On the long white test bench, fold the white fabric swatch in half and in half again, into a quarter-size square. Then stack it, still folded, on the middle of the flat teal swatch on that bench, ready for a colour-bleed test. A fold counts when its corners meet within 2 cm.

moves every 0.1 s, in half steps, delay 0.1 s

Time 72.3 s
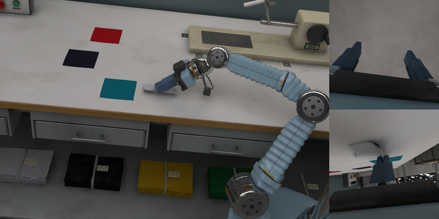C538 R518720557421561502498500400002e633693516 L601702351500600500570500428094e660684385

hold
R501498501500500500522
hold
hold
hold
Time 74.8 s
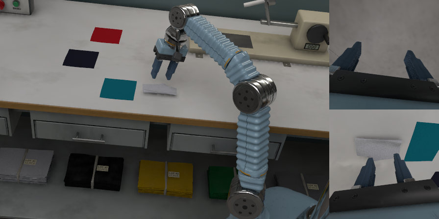C538 R521713563479598500403480490042e585682509 L601702351500600500570500428094e660684385

hold
hold
hold
R496504493498498489514
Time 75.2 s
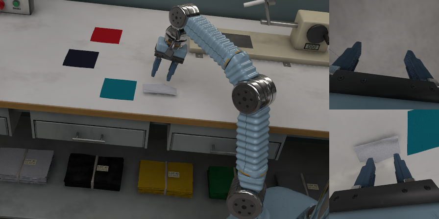C538 R521713563479598500402479502042e585682509 L601702351500600500570500428094e660684385

R491510484496496477500
R484514479492494470500
R488512481493488471500
R492508488497452484500
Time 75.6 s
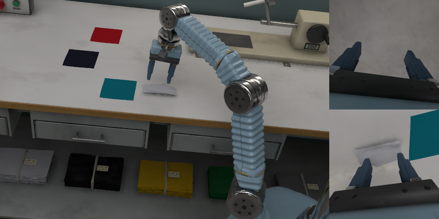C538 R519715560494600496400494500056e575685512 L601702351500600500570500428094e660684385

R499500496500414497500
R503496500500390506500
R503496500500388506500
R503498500500388506500
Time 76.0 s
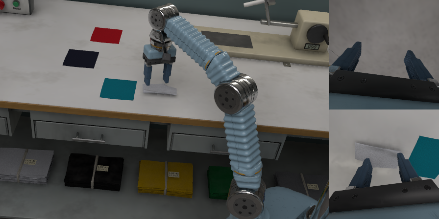C538 R518716559500600494416497445056e573685513 L601701351500600500570500428094e660684385

R503496500500386506500
R504496502501386507500
R503498500501392507500
R503514500501430504500
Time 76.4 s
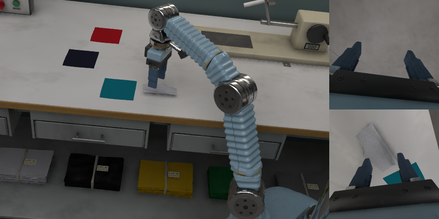C538 R518716559500600495488495401056e574685513 L601702351500600500570500428094e660684385

R503528500499470501500
R503534500500494500500
R503528500
R503520500
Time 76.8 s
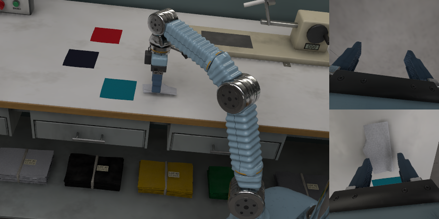C538 R518722559500600495501495400056e576685512 L601702351500600500570500428094e660684385

R501514499
R501508499
hold
hold
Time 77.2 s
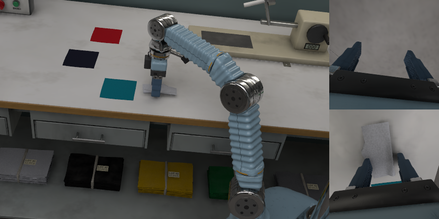C538 R518724559500600496501496400056e577684512 L601702351500600500570500428094e660684385

R502502485
R503502470
R502500460
R502500460
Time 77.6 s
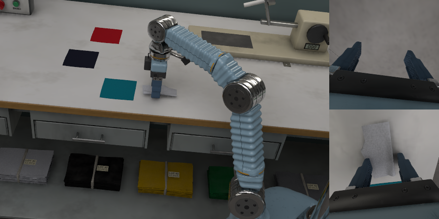C538 R518724555500600496501496400056e581683511 L601702351500600500570500428094e660684385

R502500460
R502500460
R502500460
R502500463
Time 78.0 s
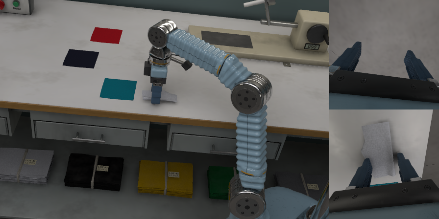C538 R518724548500600496501496400056e585682510 L601702351500600500570500428094e660684385

R501500475
hold
hold
hold
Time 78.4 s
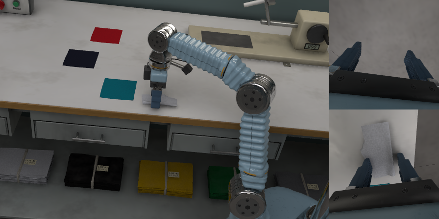C538 R518724544500600496501496400056e587682510 L601702351500600500570500428094e660684385

R501482499506500500500e500498492
R504466504514500501493
R509464537521500500500
R513476569524508500493
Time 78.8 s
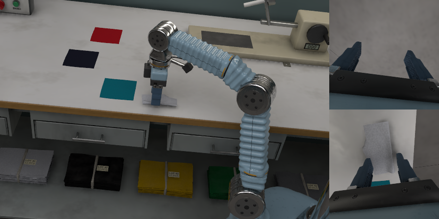C538 R519719549500600506501506400045e587682509 L601702351500600500570500428094e660684385

R508488560517544504493
R506494527508584509493
R503496506502608514493
R503496500501614513493
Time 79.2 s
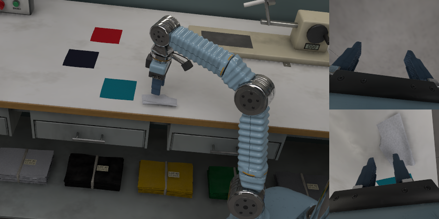C538 R519719554500599512456511411035e586682508 L601702351500600500570500428094e660684385

R503496500499614514493
R503498500499612514493
R503498500501614516493
R503500500501606513496
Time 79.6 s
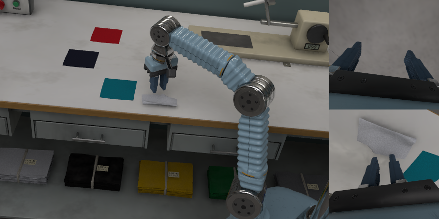C538 R519719554500599512403502477020e585681506 L601702351500600500570500428094e660684385

R501512501500572508500
R503526503
R503528503
R503522503
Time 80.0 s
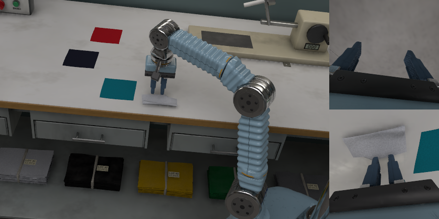C538 R519724555500599512400500499020e585681505 L601702351500600500570500428094e660684385

R501510501
hold
R503502500500500500493
hold
